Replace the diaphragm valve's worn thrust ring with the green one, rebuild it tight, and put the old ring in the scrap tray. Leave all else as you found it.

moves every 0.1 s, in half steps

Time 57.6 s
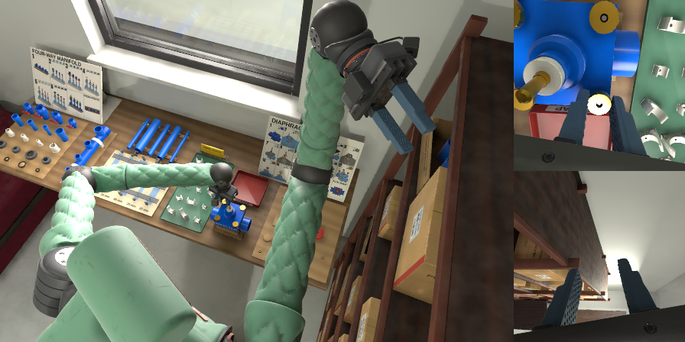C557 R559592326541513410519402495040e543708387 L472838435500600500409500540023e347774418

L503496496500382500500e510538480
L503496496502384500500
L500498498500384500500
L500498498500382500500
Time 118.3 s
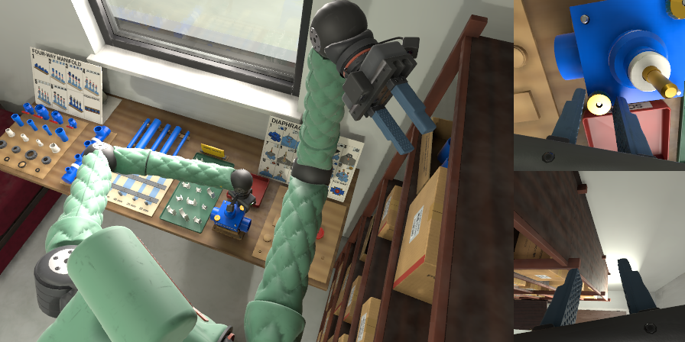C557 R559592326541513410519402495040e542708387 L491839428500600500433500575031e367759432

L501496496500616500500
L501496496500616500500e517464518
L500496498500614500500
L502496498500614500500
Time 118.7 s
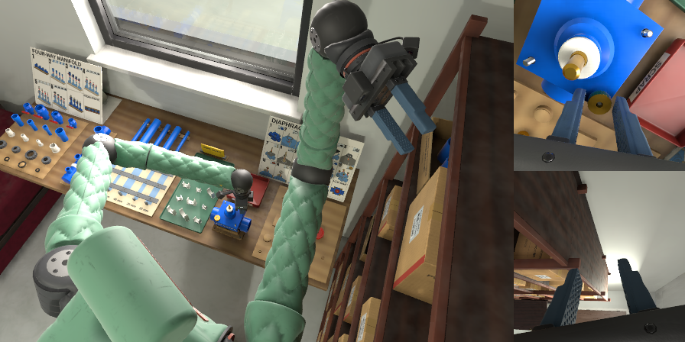C557 R559592326541513410519402495040e542708387 L491839428500600500514500599031e369751435

L500498498500614500500
L500496498500614500500
L500496498500616500500e520466514
L501496496500618500500
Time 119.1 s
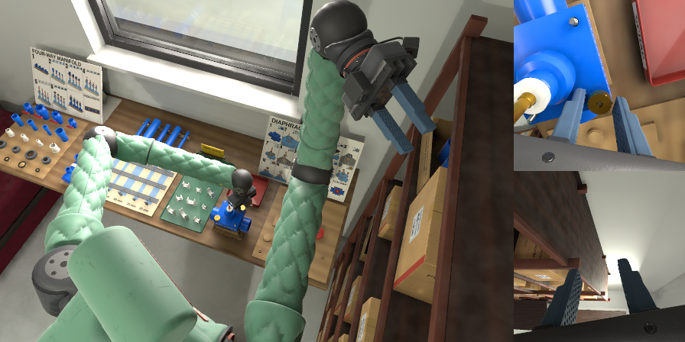C557 R559592326541513410519402495040e542708387 L491839428500600500577500564031e372744438

L500496498502616500500
L501498496500614500500
L501496496500614502500
L500496498500616502500e524470511
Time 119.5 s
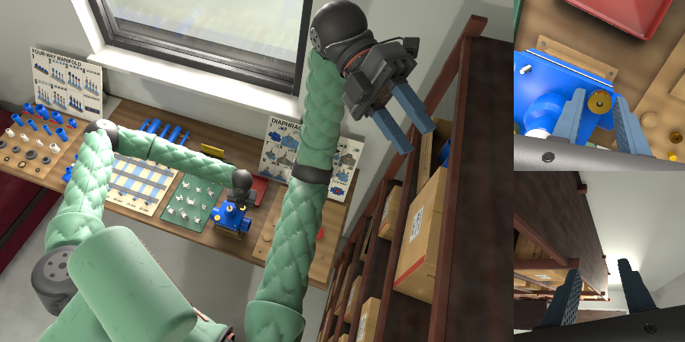C557 R559592326541513410519402495040e542708387 L491839427500600500596500473031e374738440

L500496498500616500500
L500496498500614500500
L501498496500616500500e523472508
L500496498500598500484
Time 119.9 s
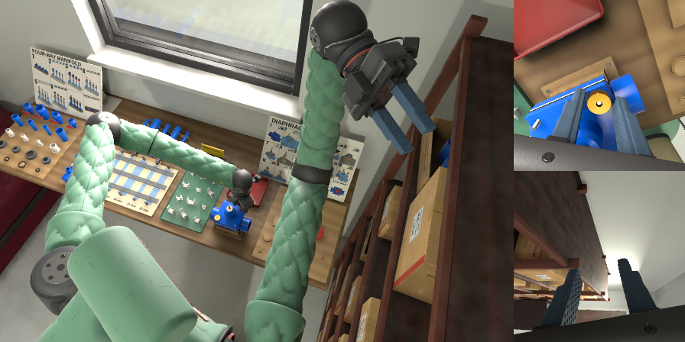C557 R559592326541513410519402495040e542708387 L491839428500600500545500411031e377730442

L500496498500554500500
hold
hold
L501498496500482500491
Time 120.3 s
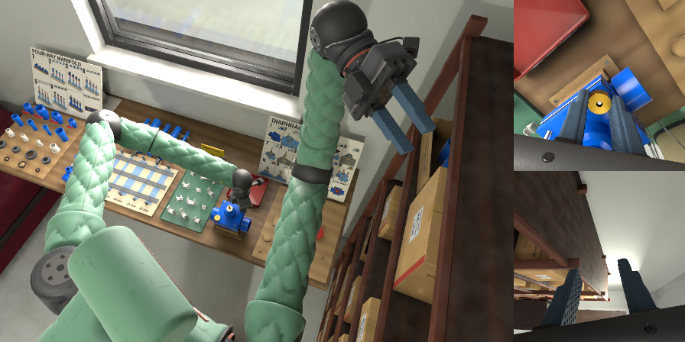C557 R559592326541513410519402495040e542708387 L491839428500600500532500405023e378729442

L501496496500438500500
L501496496500402500500
L501496496500386500500
L501498496500384500500e495532493
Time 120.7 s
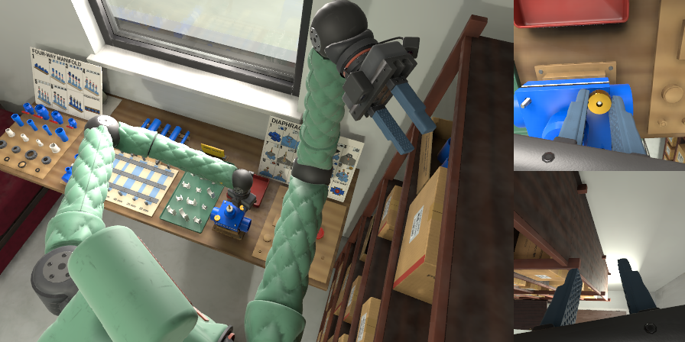C557 R559592326541513410519402495040e542708387 L491839428500600500586500449023e376734441

L501496496500386500500
L501496496500382500500
L500496498500382500500
L500498498500384500500
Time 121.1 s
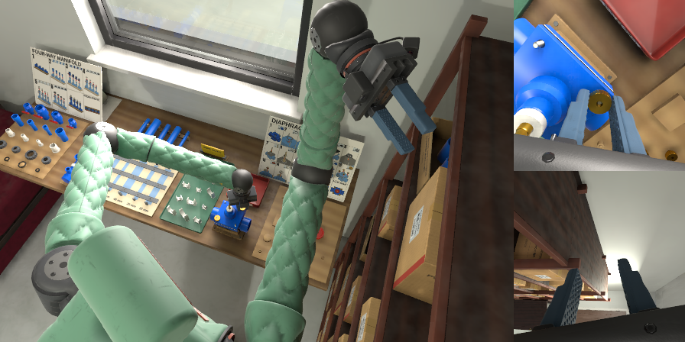C557 R559592326541513410519402495040e542708387 L491839428500600500595500531023e373740439

L500498498500386500500e496532491
L501496496500382500500
L501496496500382500500
L501496496500384500500
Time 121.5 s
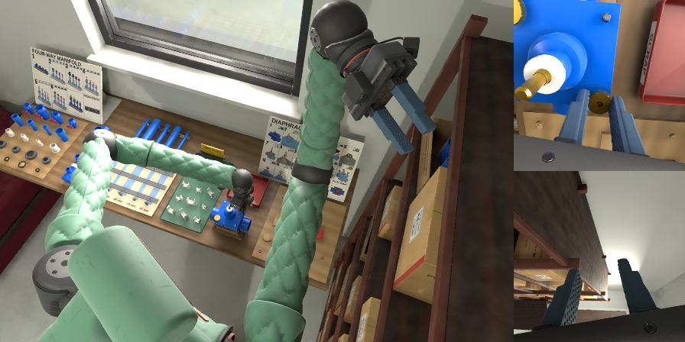C557 R559592326541513410519402495040e542708387 L491839428500600500539500592023e371747437

L501498496500384500500
L501498496500384500500e498536487
L501496496500384500500
L501496496500384500500
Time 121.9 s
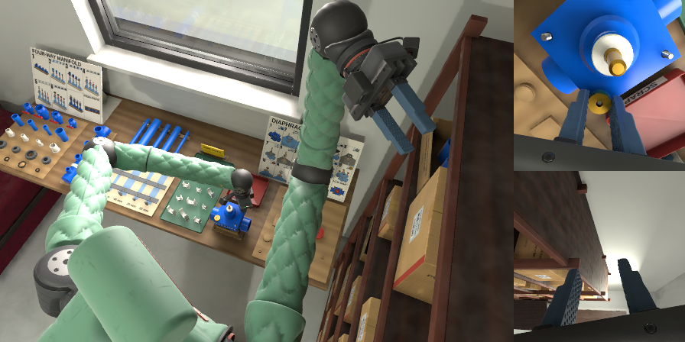C557 R559592326541513410519402495040e542708387 L491839428500600500456500590023e368754434

L501498496500384500500
L501498496500384500500e501538484
L501498496500386500500
L501498496500386500500
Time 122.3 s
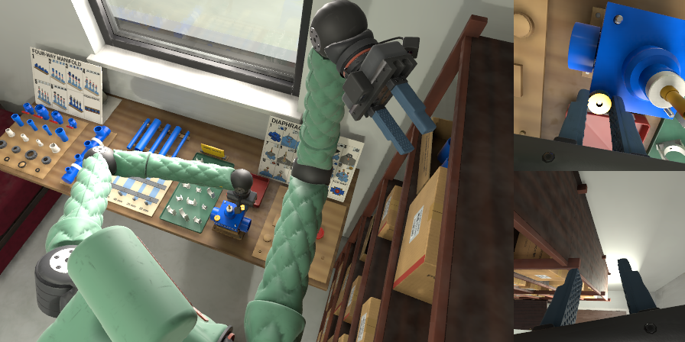C557 R559592326541513410519402495040e542708387 L491839428500600500404500526023e367762430

L501498496500382500500
L501498496500384500500e503538482
L501496496500386500500
L501498496500386500500
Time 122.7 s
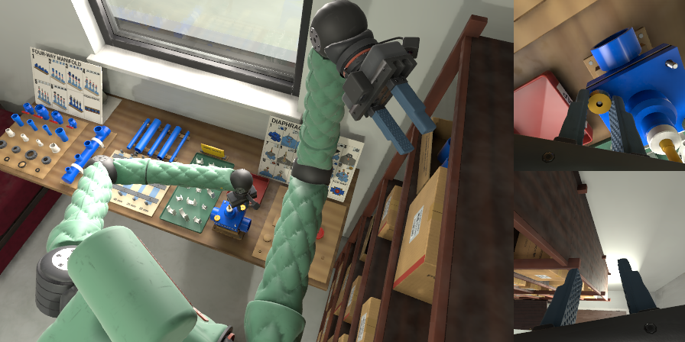C557 R559592326541513410519402495040e542708387 L491839428500600500417500445023e366770426

L501498496500396500500
L501498496500434500500
hold
hold
